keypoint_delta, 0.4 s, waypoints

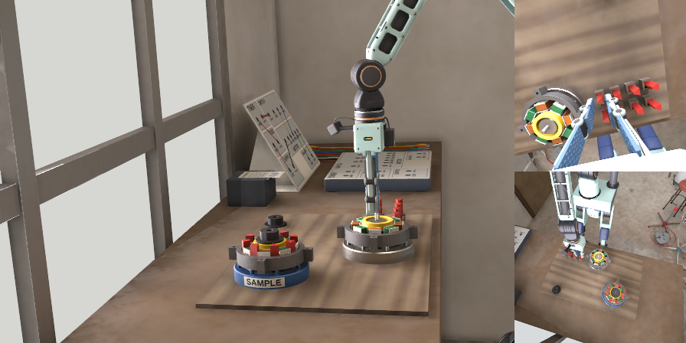R 228 414 1587, 1 100 -1, 24 0 97, 25. Base. Camera 495, -1 20 98, 100 6 0

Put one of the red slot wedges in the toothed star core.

R501505499499501502499500502
